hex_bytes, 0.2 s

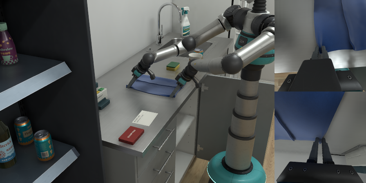R -71 750 1601, -50 82 27, -46 1 -89, 11. L 174 750 1462, -45 86 25, 47 -1 88, 11. Camera 1677, -1 44 90, 100 3 0

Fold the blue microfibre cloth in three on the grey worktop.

7F37DC7F87FF80D804E527FD8257FC8037FD7F4E58
